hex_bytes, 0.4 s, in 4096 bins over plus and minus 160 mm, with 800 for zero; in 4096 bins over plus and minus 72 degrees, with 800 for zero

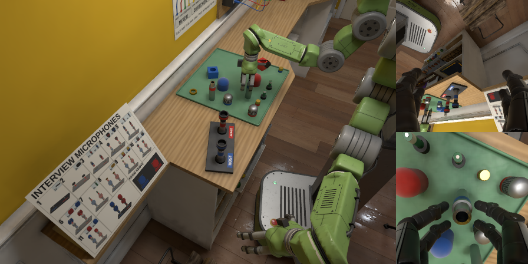R 230 864 1036, 0 100 0, -11 0 -99, 40, tips 18 -28 146, 18 28 146, -18 28 147, -18 -28 147. L 193 765 295, -18 87 47, -94 0 -35, 126, tips 18 74 147, 18 -74 147, -18 -74 147, -18 74 147. Base. Camera 946, 0 76 65, 100 0 0

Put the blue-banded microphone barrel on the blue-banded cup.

7F9801805800800800BC880183180D8007B980E8007B47FF80084C7FF800800800800800800000800800800800800800800800800800800800800800800
